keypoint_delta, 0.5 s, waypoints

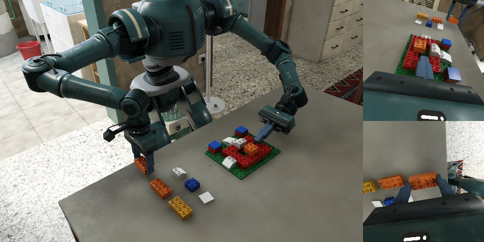R -140 584 647, -1 100 -1, -62 0 78, 62. L 226 586 745, -71 41 -57, -62 1 78, 0. Base. Camera 626, -2 56 83, 100 4 0

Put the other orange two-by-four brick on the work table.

R498527499494500507506500491 L500507500500504502500504502
